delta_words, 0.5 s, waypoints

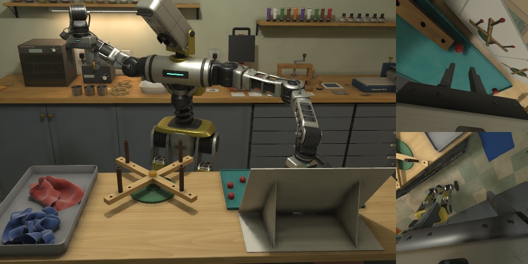R -470 353 1475, 0 100 0, -97 0 26, 110. L 353 683 1093, -10 98 15, -85 0 -53, 33. Base. Camera 761, 0 40 92, 100 -1 0

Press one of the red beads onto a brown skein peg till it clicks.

R right 0 L right 21 down 6 near 9 tipaway 1 B500500500
